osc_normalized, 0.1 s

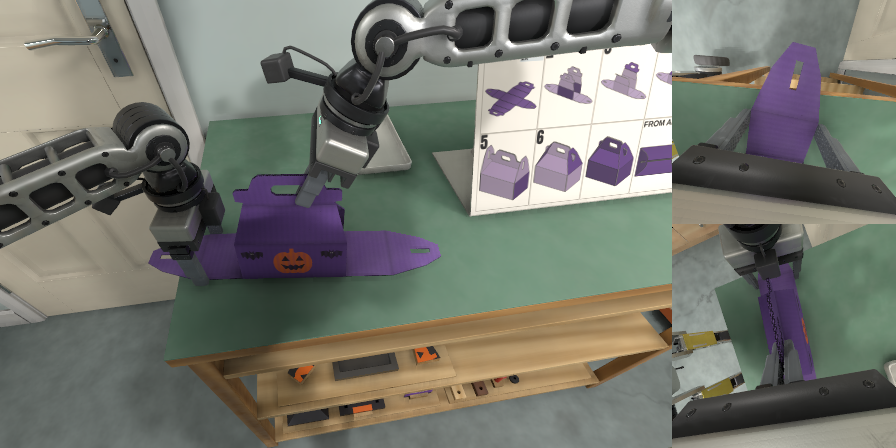R 435 -32 132, 6 42 -91, 99 -16 0, 4. L 461 128 12, 0 0 -100, 99 -16 0, 89. Base. Head -10 48. Camera 117 -14 424, 66 -12 -74, -18 -98 0

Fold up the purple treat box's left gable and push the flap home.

[0.000, 0.000, -0.022, 0.000, 0.000, 0.000, 0.99, 0.000, 0.000, 0.000, 0.000, 0.000, 0.000, -0.45, 0.000, 0.000, 0.000, 0.000, 0.000]
